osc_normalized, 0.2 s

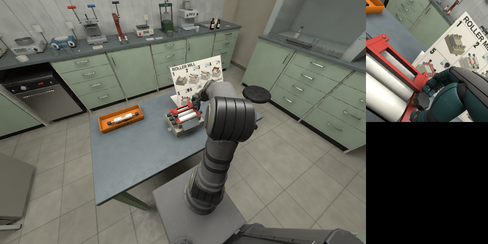R 446 -216 138, -2 0 -100, 99 -13 -2, 38, tips 12 14 104, 18 65 106, 4 64 105. Base. Head -29 50. Camera 7 121 642, 56 -32 -76, -49 -87 0

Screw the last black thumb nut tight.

[-0.002, 0.002, -0.002, -0.003, -0.001, 0.528, 0.06, 0.000, 0.000, 0.000, 0.000, 0.000, 0.000, 0.000, 0.000, 0.000, 0.000, 0.000, 0.000, 0.000, 0.000]
